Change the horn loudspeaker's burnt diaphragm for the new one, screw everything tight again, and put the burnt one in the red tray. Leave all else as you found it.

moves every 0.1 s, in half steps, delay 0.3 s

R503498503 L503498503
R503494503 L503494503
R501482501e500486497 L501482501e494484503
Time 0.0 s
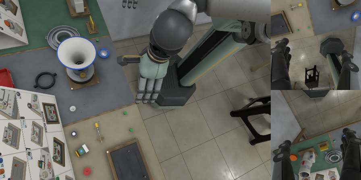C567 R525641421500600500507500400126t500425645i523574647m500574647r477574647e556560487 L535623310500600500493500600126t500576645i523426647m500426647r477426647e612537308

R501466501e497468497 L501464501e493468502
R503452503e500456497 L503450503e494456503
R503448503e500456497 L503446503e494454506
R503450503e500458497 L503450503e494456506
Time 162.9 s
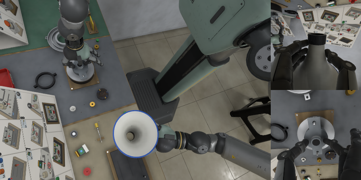C567 R478671342500600501593500536036t500473645i523589639m500526646r477590639e486557403 L531649268401512510490497401038t500529645i523475646m500474646r477467646e639585228

R523470560i500505496
R533484590
R538494602r500501499
R541500605
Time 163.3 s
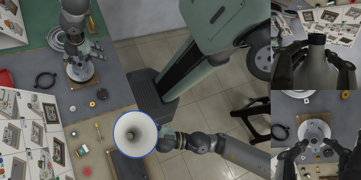C567 R480666346500600501593500536036t500473645i523601631m500526646r477601630e486554406 L531649268401512510490497401038t500529645i523475646m500474646r477467646e639585228

R544502605e505510602
R539520592e504530589
R527556562e494566555
R512576534e488572524
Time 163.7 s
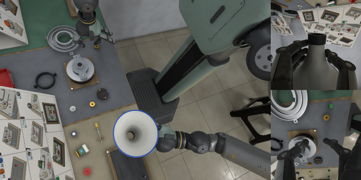C567 R488665367500600500593500536036t500473645i523603629m500526646r477602629e486551426 L532649268401512510490497401038t500529645i523475646m500474646r477467646e639585228

R503566514500500500500e490558504
R502540504e494538503
R501518501
R501502501
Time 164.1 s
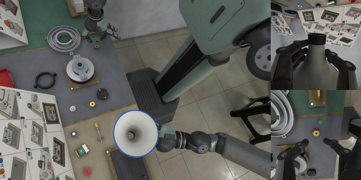C567 R493676379500600500593500536036t500473645i523603629m500526646r477603629e485562439 L531649268401512510490496401038t500529645i523475646m500474646r477467646e639585228

hold
hold
R503512500
R506524497
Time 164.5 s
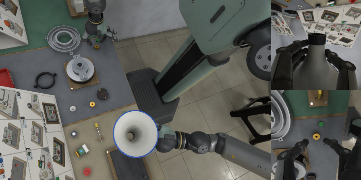C567 R493680379500600500593500536036t500473645i523603629m500526646r477603629e484567440 L532649268401512510490497401038t500529645i523475646m500474646r477467646e639585228

R504528498
R503524500
R503520500
R503516503e500522503
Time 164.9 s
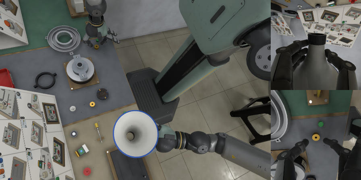C567 R493684378500600500593500536036t500473645i523603629m500526646r477603629e484569438 L531649268401512510490497401038t500529645i523475646m500474646r477467646e639585228

R500508503
hold
R501498501
Rt500502500m500499500
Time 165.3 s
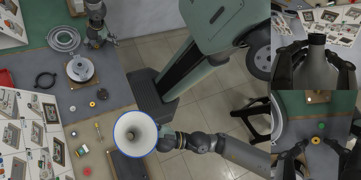C567 R493688378500600500593500536036t500473645i523603629m500526646r477603629e484573438 L532649268401512510490497401038t500529645i523475646m500474646r477467646e639585228

Rt500505500m500496500
Rt500505500
Rt500505500m500496500
Rt500505500m500496500
Rt500505500m500496500
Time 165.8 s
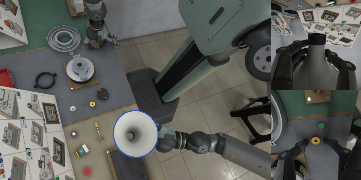C567 R493688378500600500593500536033t500474645i523603629m500525646r477603629e484574438 L532649268401512510490497401038t500529645i523475646m500474646r477467646e639585228

Rt500505500m500496500
Rt500505500m500496500
Rt500505500m500496500
Rt500501500m500499500
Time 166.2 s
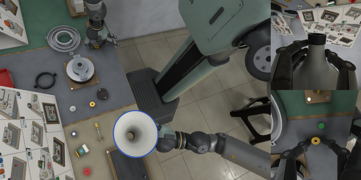C567 R494688378500600500593500536023t500480645i523603629m500520646r477603629e484574438 L532649268401512510490497401038t500529645i523475646m500474646r477467646e639585228

Rt500505498i500499501m500493497r500498502
Rt500509496i500495504m500486494r500494505
Rt500511495i500492506m500483493
Rr500494505
